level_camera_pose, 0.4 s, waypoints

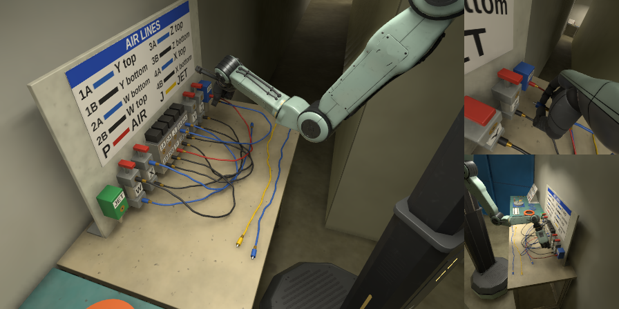R -63 632 1052, -31 95 10, 32 1 95, 0, tips 24 42 128, 25 68 130, 8 54 74, -14 52 66. Base. Camera 762, 0 66 76, 100 0 0
R484658513469595510532501595000t500500500i500500500m500500500r500500500 B500500500

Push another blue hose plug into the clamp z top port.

R483658513470595510532500595000t502508497i501491495m500499501
